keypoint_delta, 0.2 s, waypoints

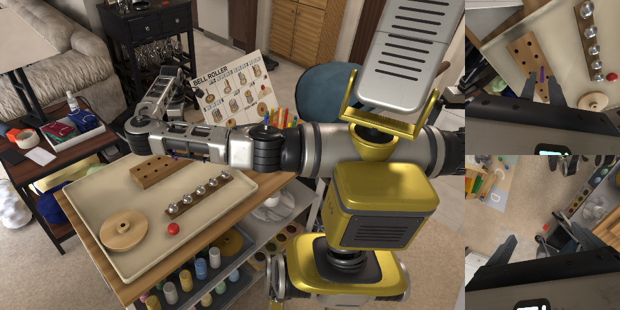R 664 564 760, 0 100 0, -100 0 3, 110. L -189 674 885, 1 100 0, 5 0 -100, 25. Base. Camera 858, 0 67 74, 100 0 0

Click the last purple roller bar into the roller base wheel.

L477519494495500500502500500 B500500500
